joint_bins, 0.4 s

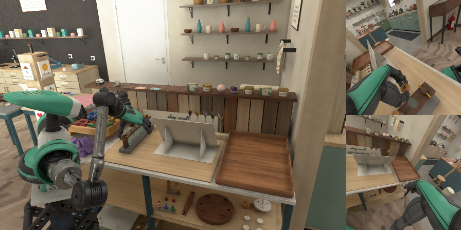R joints 92 74 -19 106 -81 115 -141, 362 -343 474, -1 26 -97, 100 0 -1, 96, tips 15 -12 123, 21 106 124, 4 106 125, -13 107 122, -28 104 102. L joints 77 64 -53 83 115 -89 -41, 501 300 208, -22 -12 -97, -43 90 -2, 18, tips 15 -30 124, 23 -63 126, 6 -63 124, -10 -43 56, -22 -41 51. Torso joints 230. Base. Camera 145 -1214 924, 38 83 -40, 90 -44 -5

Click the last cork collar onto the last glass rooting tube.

128 128 128 128 128 128 128 255 128 128 128 128 128 128 128 128 128 128 128 128 128 128 128 118 134 129 123 130 128 115 8 128 128 128 128 128 128 128 128 128 128 128 128 128 128 128 128 128 128 128
